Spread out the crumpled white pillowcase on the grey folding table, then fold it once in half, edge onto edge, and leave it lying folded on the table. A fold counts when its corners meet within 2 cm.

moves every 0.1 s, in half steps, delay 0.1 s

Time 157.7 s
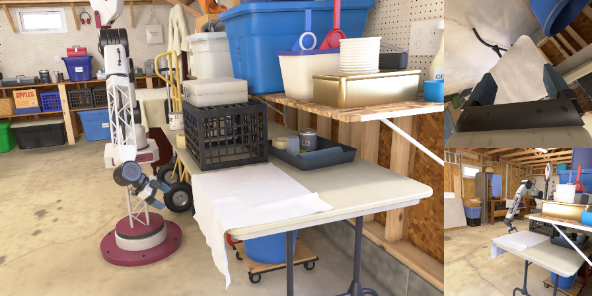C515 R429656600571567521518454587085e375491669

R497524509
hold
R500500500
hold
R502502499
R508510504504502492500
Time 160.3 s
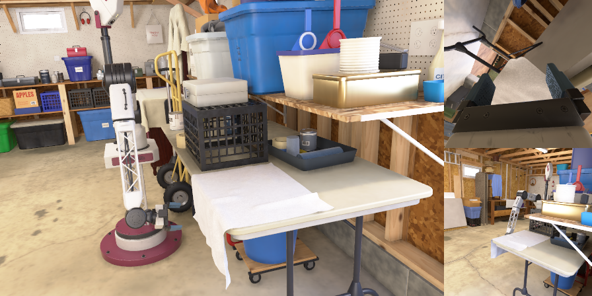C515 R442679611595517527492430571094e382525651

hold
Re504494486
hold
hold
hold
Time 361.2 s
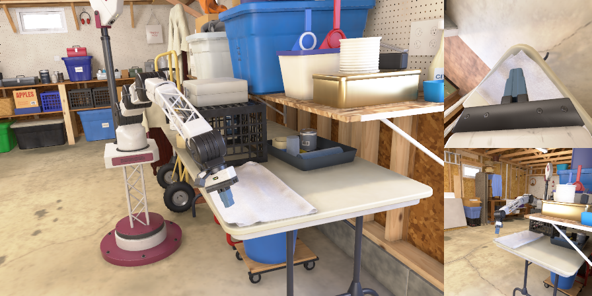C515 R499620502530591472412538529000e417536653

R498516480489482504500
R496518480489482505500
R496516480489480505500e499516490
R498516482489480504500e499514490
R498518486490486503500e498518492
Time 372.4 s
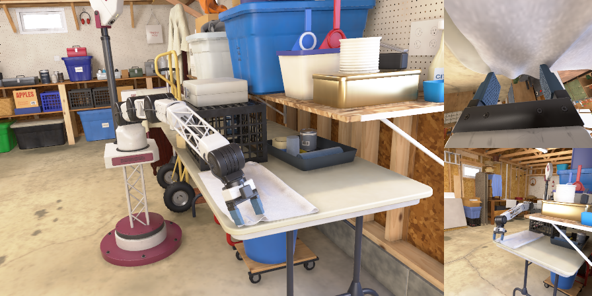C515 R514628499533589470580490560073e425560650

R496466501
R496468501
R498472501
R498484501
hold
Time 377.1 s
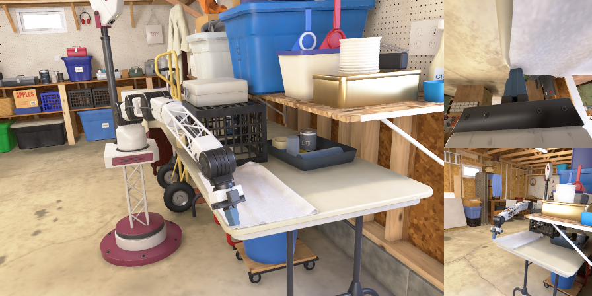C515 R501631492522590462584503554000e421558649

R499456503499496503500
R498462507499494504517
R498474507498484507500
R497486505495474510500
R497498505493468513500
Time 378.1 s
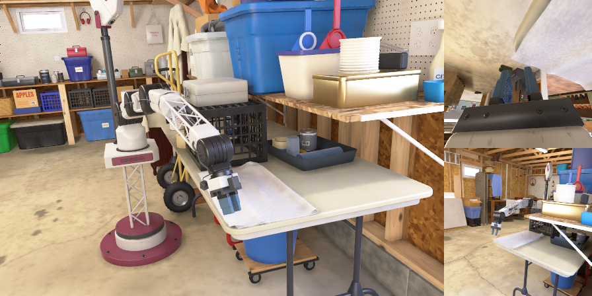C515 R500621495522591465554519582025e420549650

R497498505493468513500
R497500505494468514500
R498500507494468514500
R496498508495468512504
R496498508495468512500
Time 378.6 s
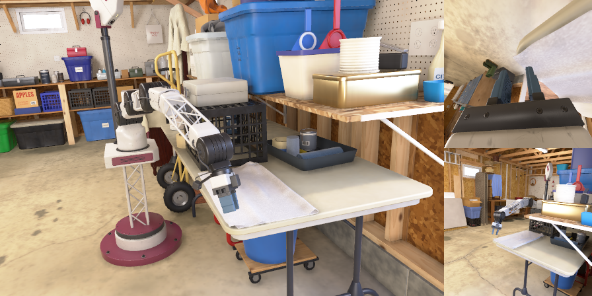C515 R500621496521592466524529593034e420547651

R496498508493468513500
R498498507493466513500
R497500505494466514504
R497500503494468514500
R499500504493468513500
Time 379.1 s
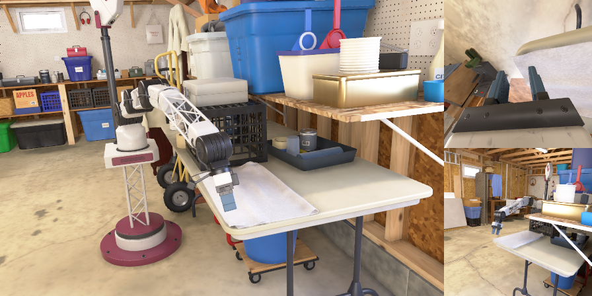C515 R499620498520592467491535593037e420544652

R499502503493468513500
R499502503494468514500
R499500503494468514500
R501500502493468513500
R500502500493468513500
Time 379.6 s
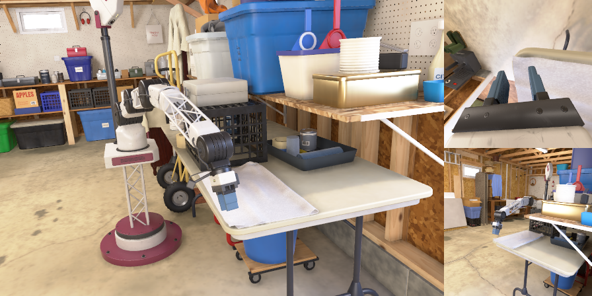C515 R498621499518593468459537583037e420544652

R500502500492468513503
R500502500492468513500
R500500500492468513500
R500502500493468513500
R500502500493468513500
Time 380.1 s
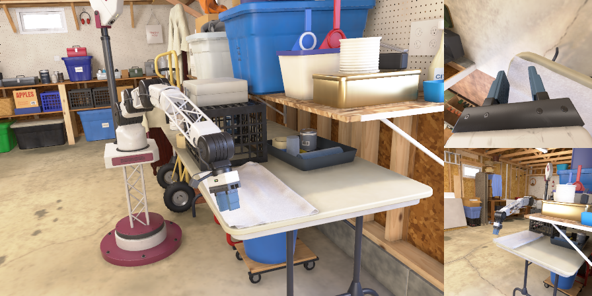C515 R498621499517593466432536564040e420544652

R499502498492468513500
R499502498492468513500
R500502500492468515500
R500502500494468514500
R500500500493468513500
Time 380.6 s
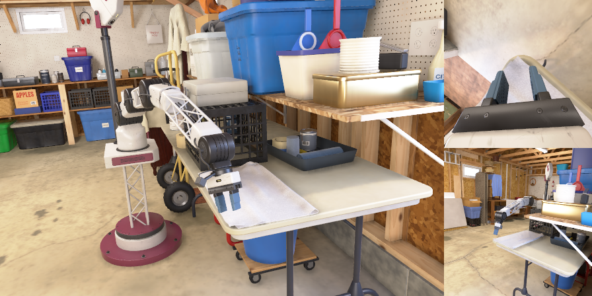C515 R499622499515592465412529537040e421544652

R499502498492468513500
R501502497492468513500
R499502498493468513500
R499502498493470513500
R500502500493472513500
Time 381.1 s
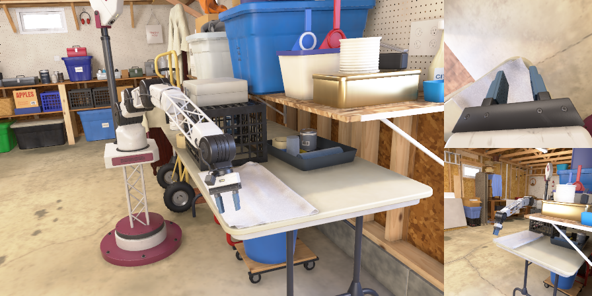C515 R498622498515592463402519507040e421544653

R500502500495476510500
R500500500495484506500
R500500500497492503500
hold
hold
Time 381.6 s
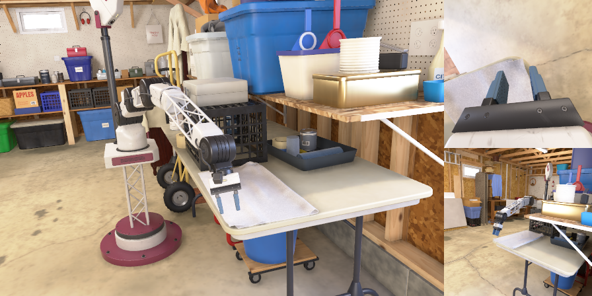C515 R498622498514591462401512491040e421543653

R498510486497498503500
R495518472493498504500
R497524470491498505500
R498522473491498505500
R499524484493498504500
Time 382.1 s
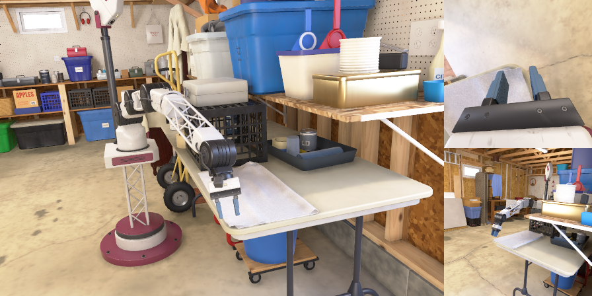C515 R498626493512590458401508489040e422552651

R498524492
R499520496
R499520498e501508496
R500514500e501502497
R501506502500500500494e502500499
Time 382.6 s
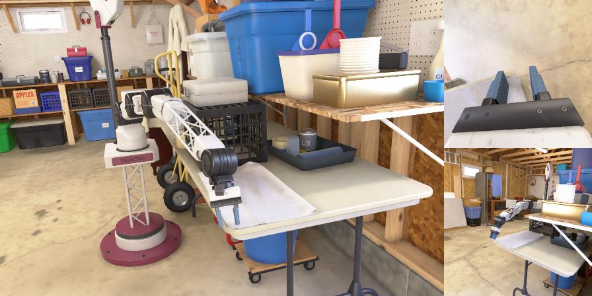C515 R497631491511589456401507488040e422555650

R503506501e502506499
R507506502501500502487e504508499
R509506501
R507506502500500500493
R507506502
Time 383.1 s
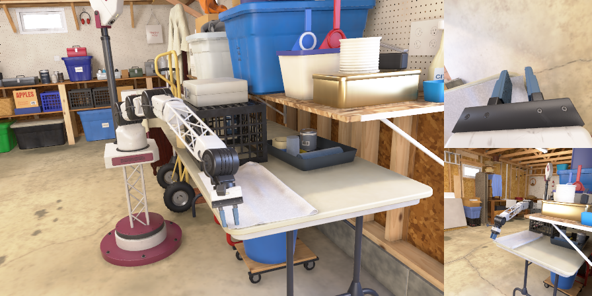C515 R499631491511589456401506488022e423556650

R508506500500500500494
R509506501
R507506502501500502492
R507506502
R508504500500500500495
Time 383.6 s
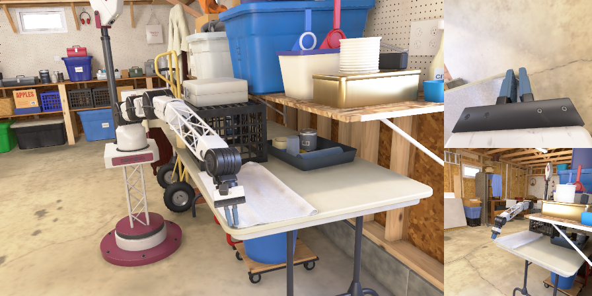C515 R501631492511589456401506488006e424558650

R508504500
R506506500
hold
hold
hold
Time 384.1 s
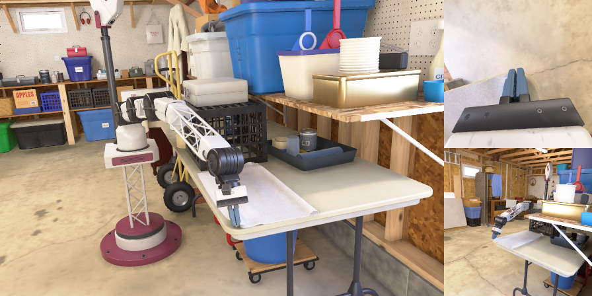C515 R502631492511589456401507488002e425559650

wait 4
R503498501501502496500
R504492501501502491500
R504486501501502489500
R503484501501502489500
R505482503502502487500
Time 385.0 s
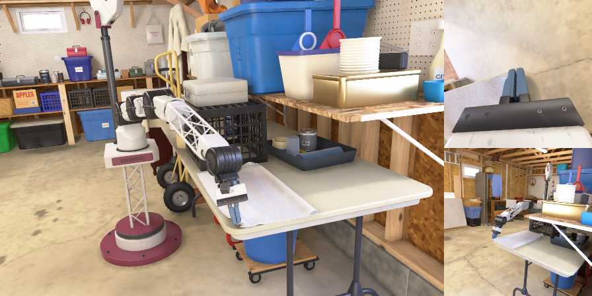C515 R503628492517588456401514490002e424555650

R507484502502502487500
R511488503503502489500
R513490502505502488500
R514492504504502486500
R514490504504502486500
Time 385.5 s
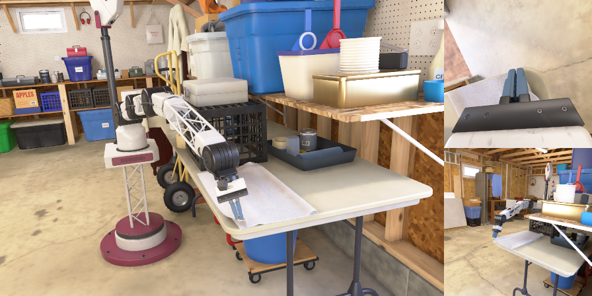C515 R506625493526587458404525492002e422553650

R516492503506502486500
R516492503506502486500
R516492505505502488500
R516494503505502488500
R509496501
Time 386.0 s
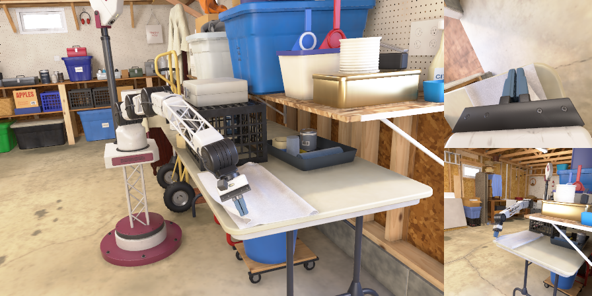C515 R510623494536585462407537496002e422553650

hold
hold
hold
hold
R488510495499496504500
R476520491498494507500
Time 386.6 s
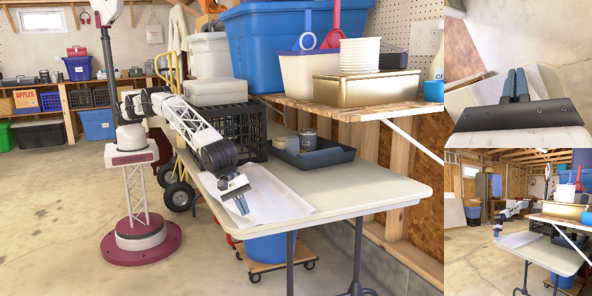C515 R510623494536585462407538495002e422554650

R471526488497494509500
R476522491497494509500
R487520493498496507500
R501518496
R513514500
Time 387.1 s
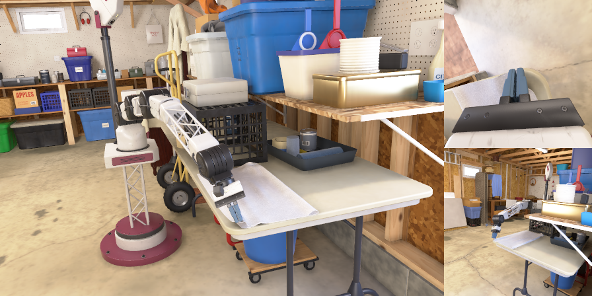C515 R505629492532587462405531490002e421558648

R520500502
R522498504
R521504506
R523500505
R520498504
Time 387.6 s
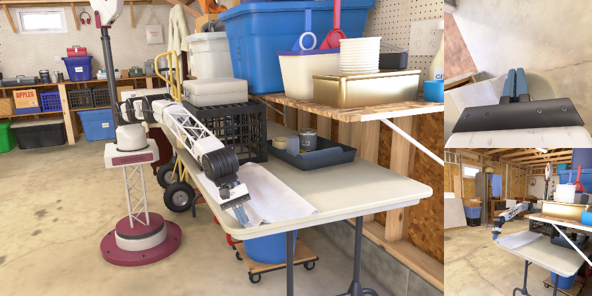C515 R510630493532587462405531490002e424562649

R511502503
hold
hold
hold
R499490498
R499478498
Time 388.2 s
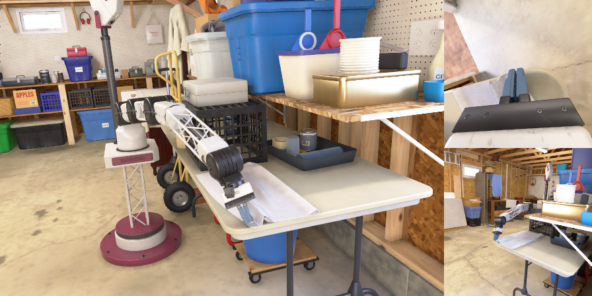C515 R512630493532587462405531490002e424564649

R500476500499500498500
R503484501501500496500
R504490501503502495500
R504492501502502493500
R504494501500502494500
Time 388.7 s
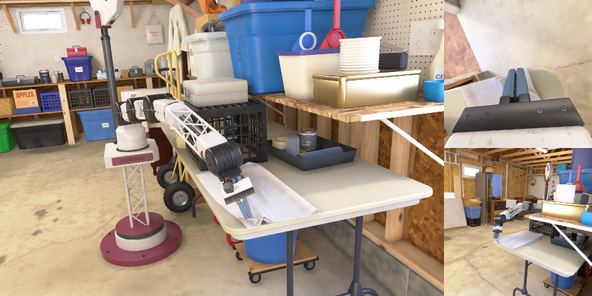C515 R513625493534586462406534491002e424561649

R504496501500502494500
R507496502502502493500
R504498501502502493500
R504498501501502496500
hold
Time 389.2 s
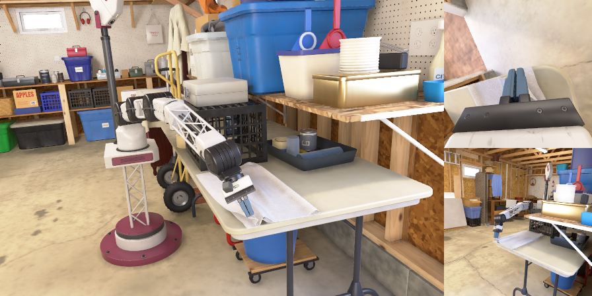C515 R514624493539584462408539493002e423559650

hold
hold
R500510500
R500520500
R502526499499498503500
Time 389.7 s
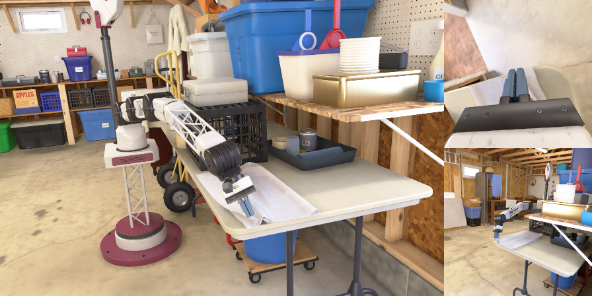C515 R514626493539584462408539494002e424560649

R502522499
R502522499499500504500
R502528499
R502526499
hold
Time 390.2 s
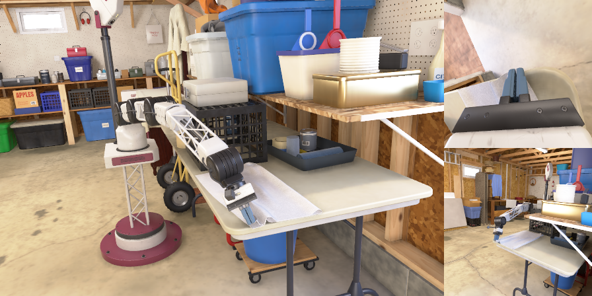C515 R515630493537585462407537493002e424564649

R493508498
R487508498
R482508497
R482508497
R482508497
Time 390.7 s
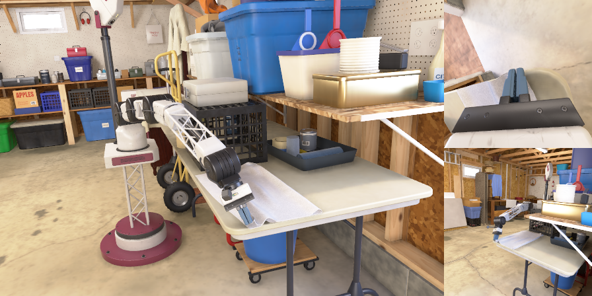C515 R512630493537585462407537493002e423561649

R482508497
hold
R496506499
R500502500
R500498500500500500515
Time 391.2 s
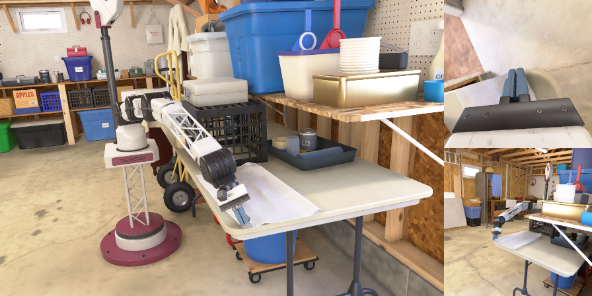C515 R509630492537585462407537493002e422559649

R503496501
R503494501
hold
R500496500
hold
